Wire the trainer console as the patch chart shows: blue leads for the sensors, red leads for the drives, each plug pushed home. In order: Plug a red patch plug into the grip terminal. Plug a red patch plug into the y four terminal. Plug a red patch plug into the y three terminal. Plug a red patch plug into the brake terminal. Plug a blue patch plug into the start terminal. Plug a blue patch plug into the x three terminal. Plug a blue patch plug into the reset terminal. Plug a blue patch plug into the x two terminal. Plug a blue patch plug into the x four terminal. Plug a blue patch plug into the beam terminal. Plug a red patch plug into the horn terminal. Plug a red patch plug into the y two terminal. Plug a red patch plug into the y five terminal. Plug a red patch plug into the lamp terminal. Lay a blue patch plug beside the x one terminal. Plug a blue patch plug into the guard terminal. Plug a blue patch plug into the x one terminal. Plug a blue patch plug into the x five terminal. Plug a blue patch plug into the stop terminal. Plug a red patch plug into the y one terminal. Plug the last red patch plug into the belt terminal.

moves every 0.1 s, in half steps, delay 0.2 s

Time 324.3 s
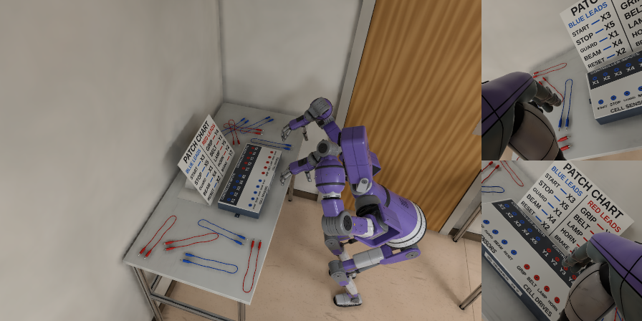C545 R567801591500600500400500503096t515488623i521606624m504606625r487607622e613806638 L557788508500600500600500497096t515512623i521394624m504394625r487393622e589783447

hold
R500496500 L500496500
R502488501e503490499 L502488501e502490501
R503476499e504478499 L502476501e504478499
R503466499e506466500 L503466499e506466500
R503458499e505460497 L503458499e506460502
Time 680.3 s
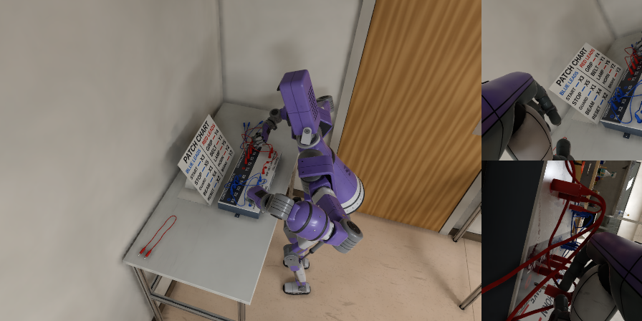C545 R512844631410540482519500402001t518534607i519555608m507545564r490543557e617797659 L511763455486596522551526418011t517471606i518435607m506457574r490460566e587765421

R500512500e500518494
R502512501e503518492
R502510501e503516492
R502508501e505518491
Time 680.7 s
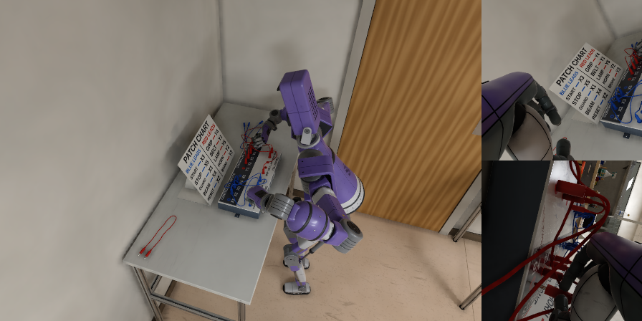C545 R512845631410540482520500402001t518534607i519555608m507545564r490543557e617799658 L511763455486596522551526418011t517471606i518435607m506457574r490460566e587765421

R502506501e505516491
R504506499e506518489
Rt500506498i501494497e505514491
Rt501507497m500500499r500500499
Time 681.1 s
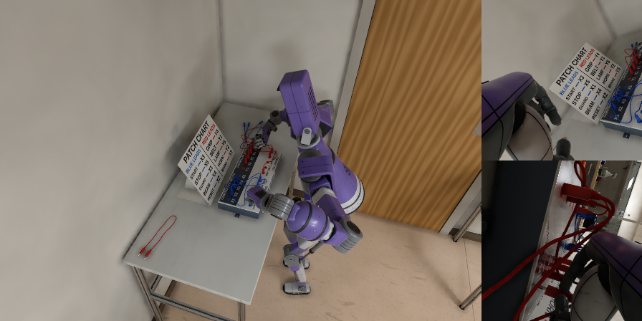C545 R512847631410540482519500402001t517534607i519555608m507545564r490543557e618802657 L511763455486596522551526418011t517471606i518435607m506457574r490460566e587765421

R500504500i501492496
Rt502508496i502491495
R500502500t502509496
R500500500t502510495i502490494m500501499
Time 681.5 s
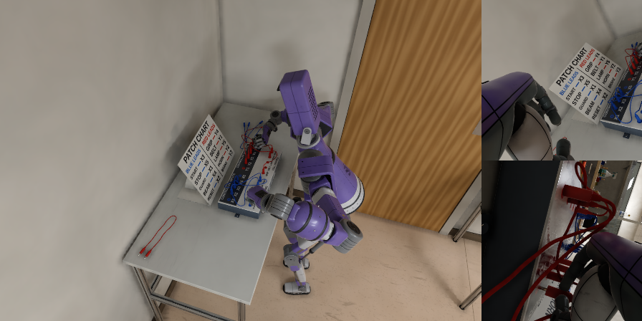C545 R512847631410540482519500402001t517534607i518555609m507545564r490543556e618804655 L511763455486596522551526418011t517471606i518435607m506457574r490460566e587765421

hold
hold
R500500500
hold
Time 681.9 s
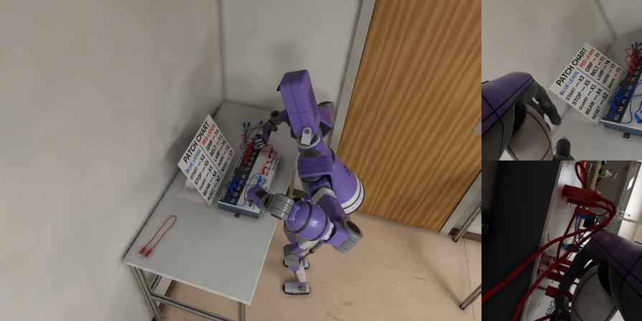C545 R512847631410541482519500402001t517534607i519555609m507545563r490543556e618804655 L511763455486596522551526418011t517471606i518435607m506457574r490460566e587765421

hold
Rt501507497i502493496r500501499
R500502500
R500508500t501508496i501491495
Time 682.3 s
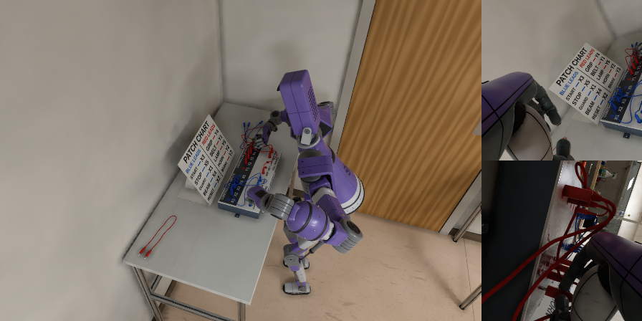C545 R512847631410541482519500402001t517534607i519555609m507546563r490543556e618804656 L511763455486596522551526418011t517471606i518435607m506457574r490460566e587765421

R499516502t501511495i501489494e501518492
R499520502t502512493i502488492e500526487
R499522502t502514492i503486491e502536482
R501524503500500500500t503516492i503485490e504570457
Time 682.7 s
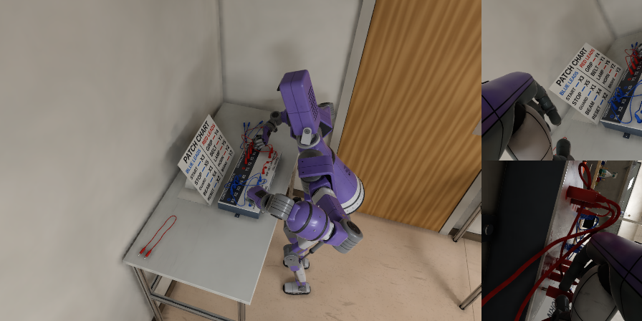C545 R512848631410540482519500402001t516534606i518555609m507546563r490544555e618805655 L511763455486596522551526418011t517471606i518435607m506457574r490460566e587765421

R499526502t504517491i503483488e500598437
R498520499e496574450
Re495532477
Rt506517491
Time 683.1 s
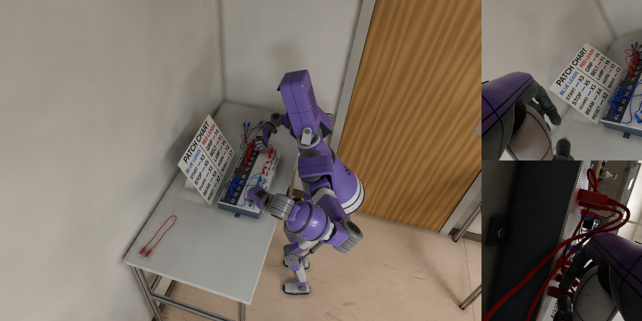C545 R512851631410539482520500402000t514535606i519556609m507546563r490544555e619818647 L511763455486596522551526418011t517471606i518435607m506457574r490460566e587765421

hold
R498512499
R497504501t505511495i502490492m500499503r500498503
R499498502500500500500t504501499i500501497m500498507r500497506e503488510
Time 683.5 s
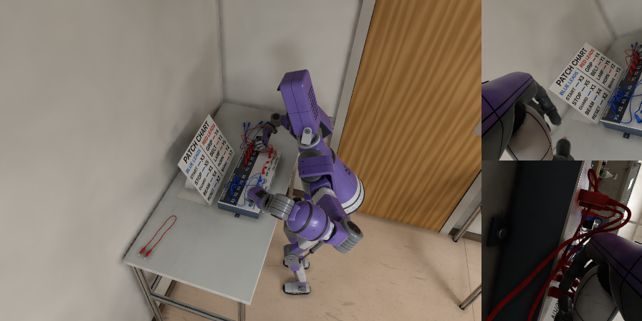C545 R513851631410540482520500402000t513535606i519555609m507546563r490544555e618821645 L511763455486596522551526418011t517471606i518435607m506457574r490460566e587765421

R507490504t504494501i499509499m500497508r500497510e509480510
R516482503t503493501i499510500m500499508r500498507e516472510
R520464503t502493501i499508500r500500504e523456514
R516448503t501498500i500503500e520456515
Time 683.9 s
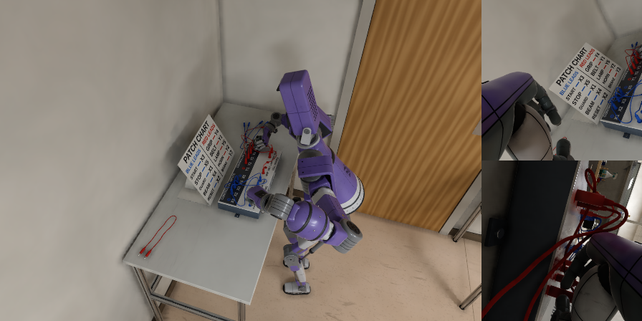C545 R513850632410540482520500402004t517532606i518561607m507543570r490540563e619819646 L511763455486596522551526418011t517471606i518435607m506457574r490460566e587765421

R509434503e515464511
R503432505499500496500t499501500
R502430513503506480500i500499500
R499432521506510464500
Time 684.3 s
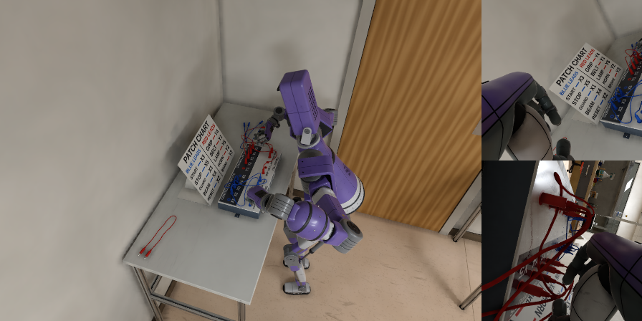C545 R516839632410540482520500402011t518529606i518566608m507543574r490540566e623811649 L511763455486596522551526418011t517471606i518435607m506457574r490460566e587765421

R500444519508512458500
R498456518505512460500
R499462516503512465500
R497466516503510473500
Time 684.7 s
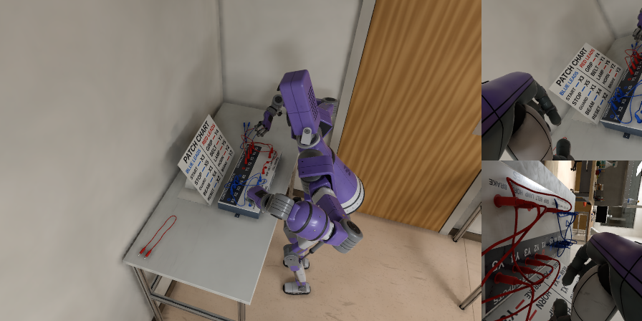C545 R517827636422561490513500401010t517529606i518565608m507543574r490540566e622798656 L511763455486596522551526418011t517471606i518435607m506457574r490460566e587765421

R497480509501504485500
hold
R499500502501500498500
hold
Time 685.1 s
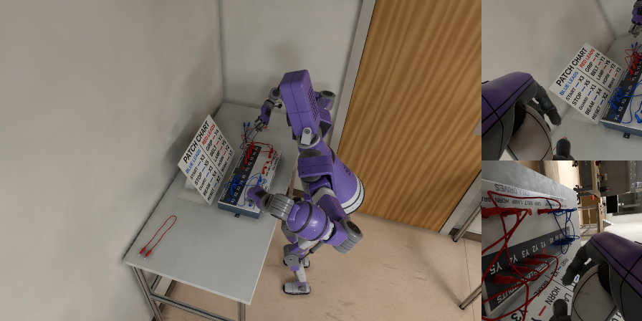C545 R517822639432573494508500400010t517529606i518565608m507543574r490540566e617791660 L511763455486596522551526418011t517471606i518435607m506457574r490460566e587765421

hold
hold
B500496501
B500490502
B500482503
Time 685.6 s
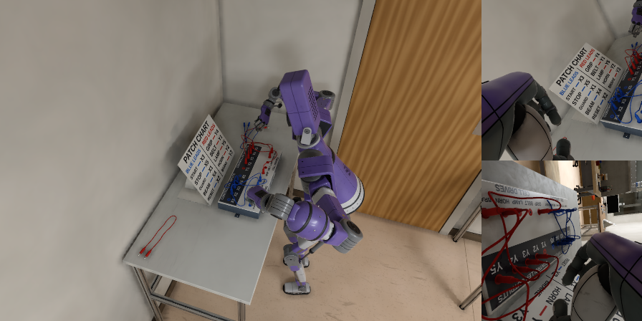C545 R517822639433574495507500400010t517529606i518565608m507543574r490540566e617791661 L511763455486596522551526418011t517471606i518435607m506457574r490460566e587765421

B501476504
B501471505
B501467506
B501465507
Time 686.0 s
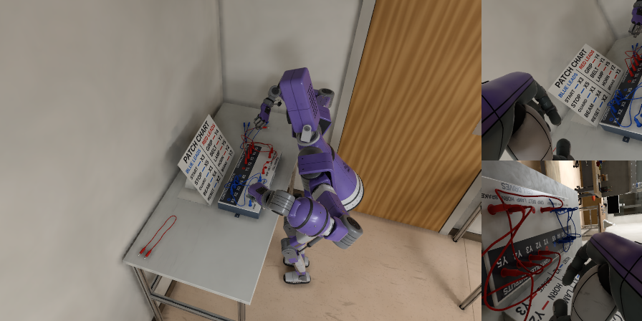C545 R516822645432574495508500400010t517529606i518565608m507543574r490540566e616791667 L512763460486596522552527419011t517471606i518435607m506457574r490460566e588765427

B501463507
B501465507
R501500498 B500466506
B500469506
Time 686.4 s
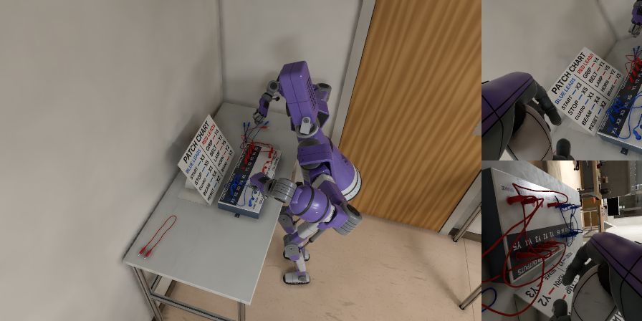C545 R515822658433574493510500401010t517529606i518565608m507543574r490540566e615791681 L514763473485596522553526420011t517471606i518435607m506457574r490460566e591765441

B500474505
B501481504
B501488502
B500494501
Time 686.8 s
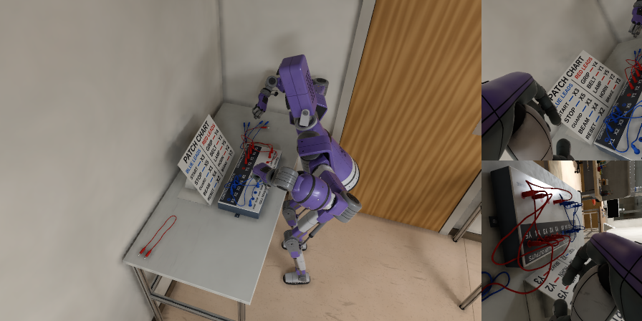C545 R515822669433574492512500401010t517529606i518565608m507543574r490540566e613791695 L517763485485596522555526421011t517471606i518435607m506457574r490460566e594765454

hold
hold
hold
hold
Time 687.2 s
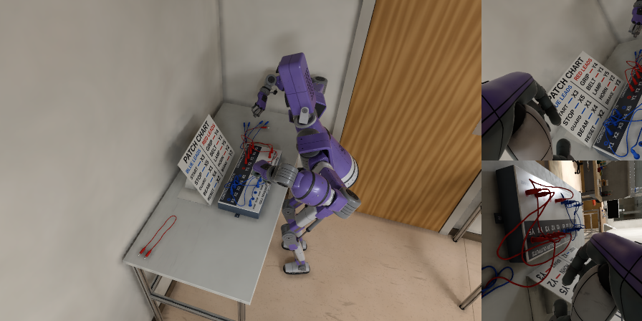C545 R514822672433574492512500401010t517529606i518565608m507543574r490540566e613791698 L517763488485596522555526421011t517471606i518435607m506457574r490460566e594765457

hold
hold
hold
hold
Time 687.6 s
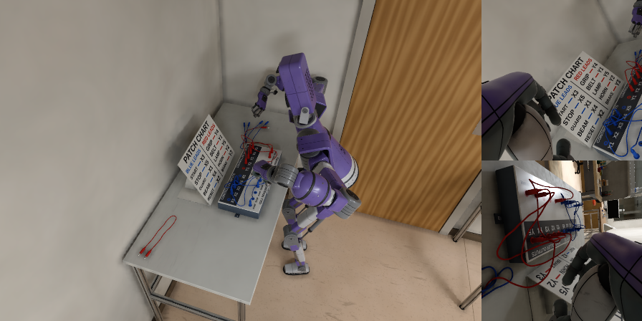C545 R514822672433574492512500401010t517529606i518565608m507543574r490540566e613791698 L517763488485596522555526421011t517471606i518435607m506457574r490460566e594765457

R498514512502504488500
R498530525503508472500
R495542532503514453500
R490546535502518437500
R488546534502520431500
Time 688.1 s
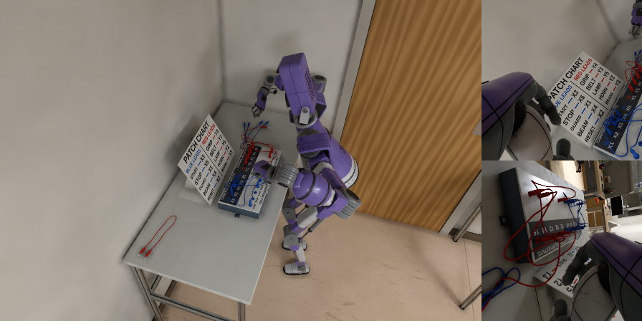C545 R514825674439579494510500400010t517529606i518565608m507543574r490540566e610788700 L517763488485596522555526421011t517471606i518435607m506457574r490460566e594765457

R487544533500520430500
R489542532498520432500
R491544533495520429500
R491550533494520430500
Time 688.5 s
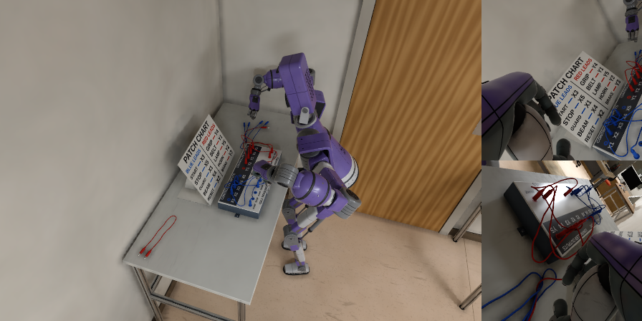C545 R514835682480598500496499400010t517529606i518565608m507543574r490540566e593781705 L517763488485596522555526421011t517471606i518435607m506457574r490460566e594765457

R490556530491520434500
R491560527491518444500
R493560521493512458500e406514479
R497552514498506476500
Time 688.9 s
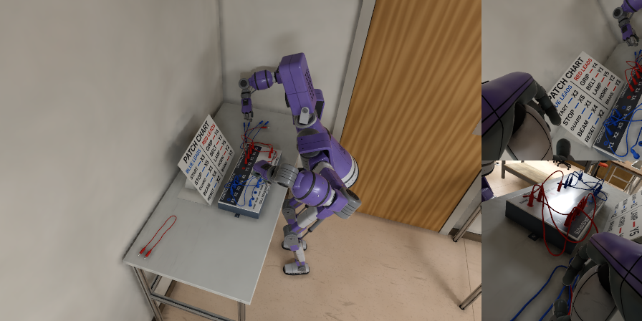C545 R514845688529595494482499402010t517529606i518565608m507543574r490540566e569779706 L517763488485596522555526421011t517471606i518435607m506457574r490460566e594765457

R498536506
R502520501500502500500
hold
hold
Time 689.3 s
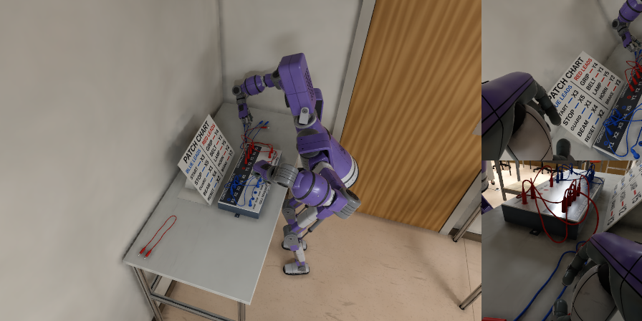C545 R514855691548587488476500403010t517529606i518565608m507543574r490540566e556782703 L517763488485596522555526421011t517471606i518435607m506457574r490460566e594765457

hold
R518504504501496503500
R537506508502492507500
R555508512503488510500
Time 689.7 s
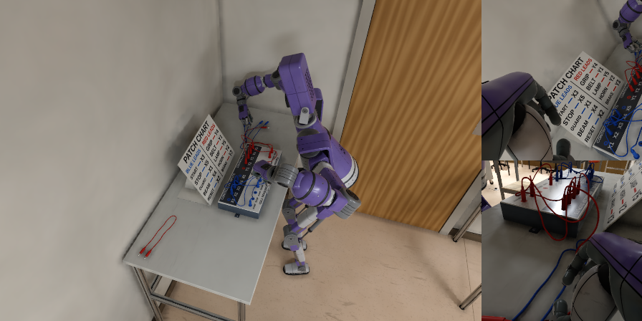C545 R514856690547587488476500403010t517529606i518565608m507543574r490540566e555782703 L517763488485596522555526421011t517471606i518435607m506457574r490460566e594765457

R561508512502486511500
R566512512502486511500
R564518509502486511500
R550530508501488509500
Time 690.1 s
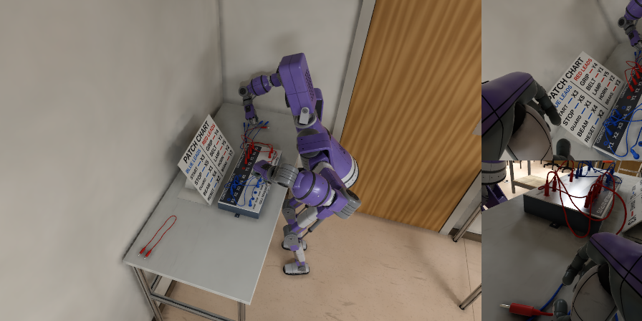C545 R525858693542591493484500401010t517529606i518565608m507543574r490540566e565781705 L517763488485596522555526421011t517471606i518435607m506457574r490460566e594765457

R529538508500492506500
R513534504499496504500
R504524501499498502500
R502518501
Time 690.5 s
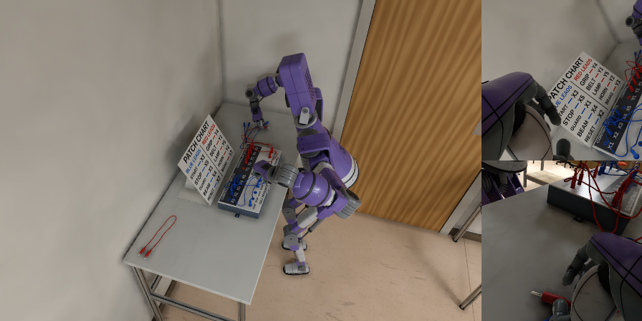C545 R534864695536593497491500400010t517529606i518565608m507543574r490540566e574781706 L517763488485596522555526421011t517471606i518435607m506457574r490460566e594765457

R500512500
hold
hold
hold
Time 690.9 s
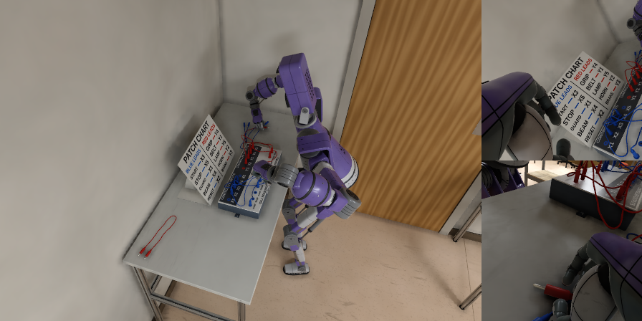C545 R534868695536593497492500400010t517529606i518565608m507543574r490540566e572782706 L517763488485596522555526421011t517471606i518435607m506457574r490460566e594765457

hold
R500504500499494489500
R498506499499490478500t500502500i500497500
R498506499499490483500t500504500i500495500
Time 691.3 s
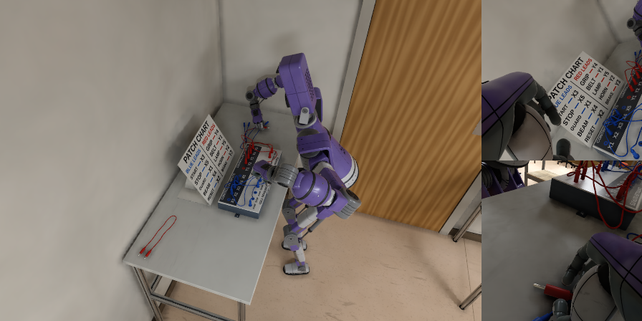C545 R534868695536593497492500400010t517529606i518565608m507543574r490540566e572782706 L517763488485596522555526421011t517471606i518435607m506457574r490460566e594765457

R498502499500496494500
Rt500503500i500495500
R500500500t500503500i501495500
Ri501495500
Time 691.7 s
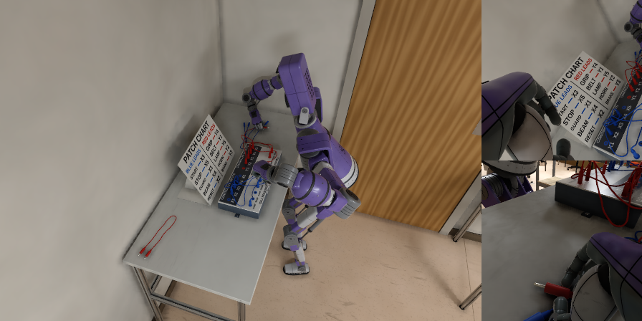C545 R534868695545589499497500400005t517532606i518561608m507543574r490540566e566784705 L517763488485596522555526421011t517471606i518435607m506457574r490460566e594765457

Rt500503500i500499500
Rt500501500
Rt500502498i500496498
Rt500505496i501492496m500500497r500500497
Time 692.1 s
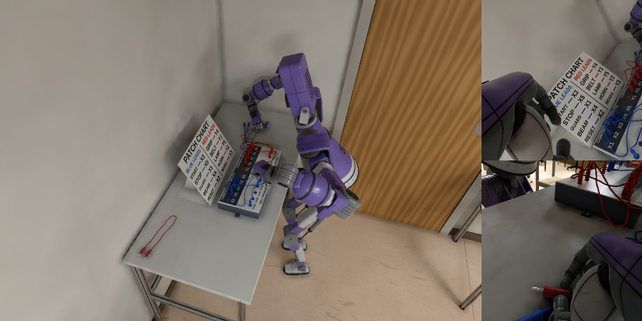C545 R534868695545589499497500400001t518534607i518558608m507543574r490540566e566784705 L517763488485596522555526421011t517471606i518435607m506457574r490460566e594765457

Rt501508495i502490495
Rm500500497r500500497
Rt500507497i501493496m500500497r500500497
Rt500504499i501495498m500500497
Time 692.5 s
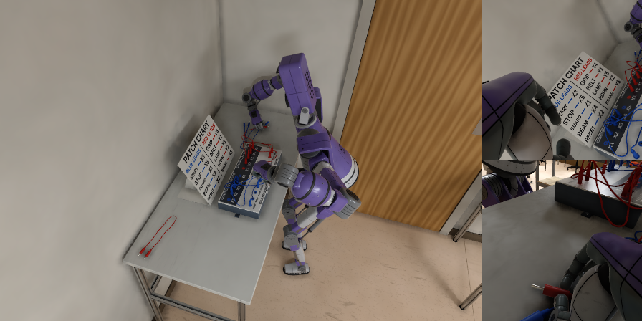C545 R534868695545589499497500400000t518534606i519556608m507543571r490540563e566784705 L517763488485596522555526421011t517471606i518435607m506457574r490460566e594765457

Ri501496498m500500497r500500497
Rm500500497r500501497
Ri501495498m500500497
Rm500501498
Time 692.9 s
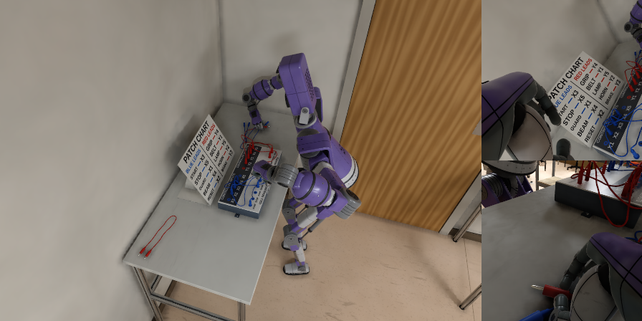C545 R534868695545589499497500400000t518534606i519556608m507543567r490541559e566784705 L517763488485596522555526421011t517471606i518435607m506457574r490460566e594765457

Rr500501499
hold
R502494501
R502484501
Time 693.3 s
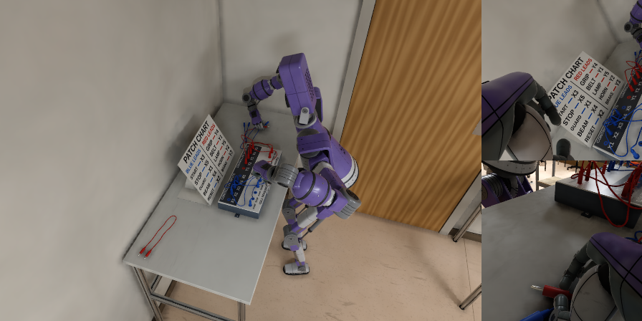C545 R534868695545589499497500400001t518534606i519556608m507544565r490542558e566784705 L517763488485596522555526421011t517471606i518435607m506457574r490460566e594765457

R502466501
R499450502
R493432502501504511500
R485420501501510523500
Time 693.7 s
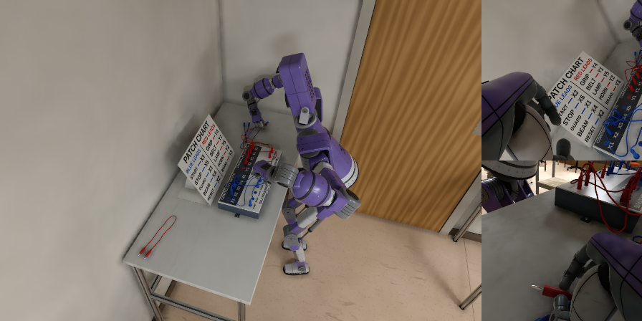C545 R534864695545589499497500400001t518534606i519556608m507544565r490542557e568783705 L517763488485596522555526421011t517471606i518435607m506457574r490460566e594765457

R467418504504518544500t500505498m500500499
R448428504507524559500t500506498i501494497e592498497
R440446503509528566500t500507497i501493496r500501499e592510491 Le496504499
R442462504511528567500t500508496i501492495m500501499e587518485
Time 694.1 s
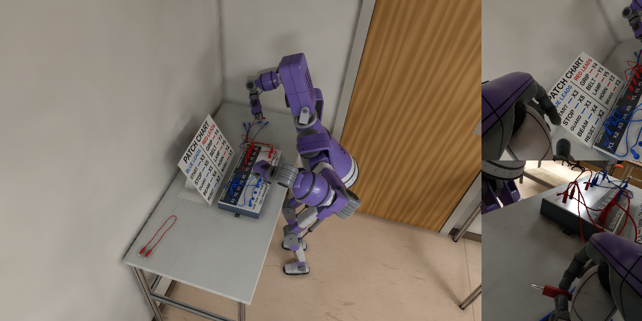C545 R529848696524597498488501401001t518534606i519556608m507544564r490542557e581780707 L517763488485596522555526421011t517471606i518435607m506457574r490460566e594765457

R441472505517528569500i501491495
R444482504520526566500t501509495i502490494
R439482505524528567500m500500499
R440484503527528564500
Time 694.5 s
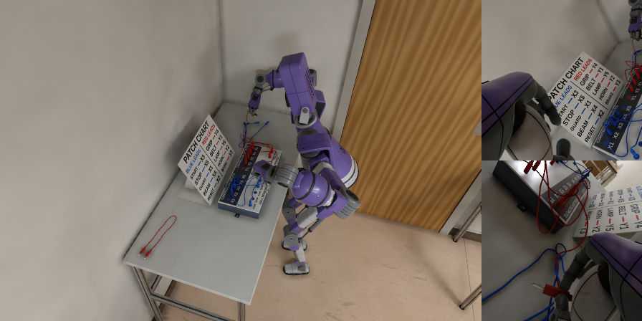C545 R515841697478597508469501405001t518534606i519555608m507545563r490543556e598782704 L517763488485596522555526421011t517471606i518435607m506457574r490460566e594765457

R437480504531528563500r500500499e542518481
R439474507533526560500e525508487
R448464510531522553500e515500492
R463460509528518543500e513506494 Le500500500
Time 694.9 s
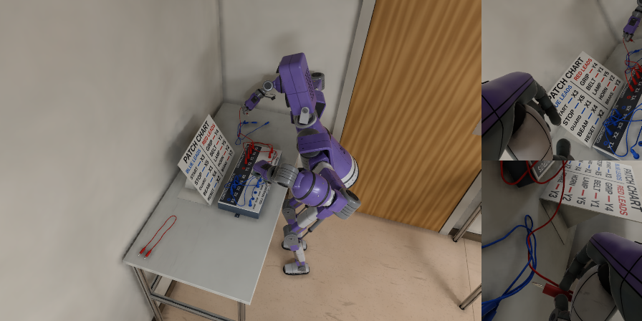C545 R501836699443575534450501413001t518535606i519555608m507545562r490543556e609785700 L517763488485596522555526421011t517471606i518435607m506457574r490460566e594766457

R481456506524516536500e522528486
R499448508519512530500t500508496i502492495e531544477
R509460510514508520500t500507497i501493496
R508480507t500504498i501495497
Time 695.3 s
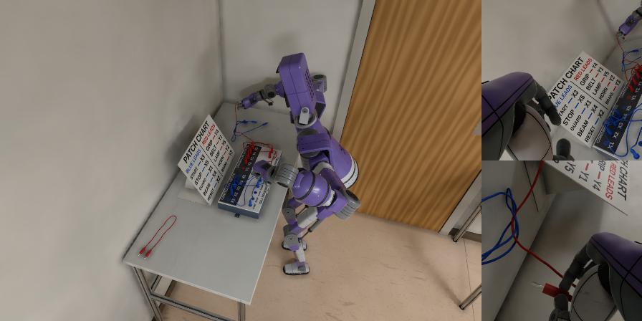C545 R494826701431549553439500421001t518535606i519555608m507545562r490543555e613788699 L517763488485596522555526421011t517471606i518435607m506457574r490460566e594766457

Rm500500501r500500501
R500500500
hold
R500500500
